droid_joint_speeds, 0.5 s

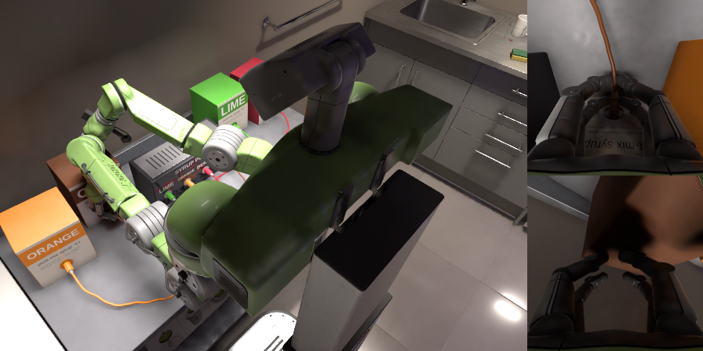R joints -25 49 31 33 159 91 53, 743 137 213, 50 33 -80, -57 82 -1, 12, tips 17 -16 144, 18 12 143, -18 19 146, -18 -19 146. L joints -2 19 59 23 132 133 42, 597 182 56, -6 -1 -100, 2 100 -1, 2, tips 19 8 148, 18 -10 147, -18 -14 146, -18 13 146. Torso joints 704. Base. Camera -216 408 1025, 45 -51 -73, -72 -70 4

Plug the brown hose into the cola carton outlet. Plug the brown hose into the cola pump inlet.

[0.05, -0.23, 0.33, 0.17, -0.14, 0.36, -0.18, 0.63, 0.000, -0.028, 0.003, 0.000, 0.030, 0.003, 0.000, 0.029, 0.003, 0.000, -0.030, 0.003, 0.00, -0.11, 0.11, 0.04, -0.02, 0.04, -0.03, 0.76, 0.000, 0.069, 0.022, 0.000, -0.084, 0.033, 0.000, -0.071, 0.030, 0.000, 0.070, 0.031, 0.001, 0.000, 0.000, 0.000]
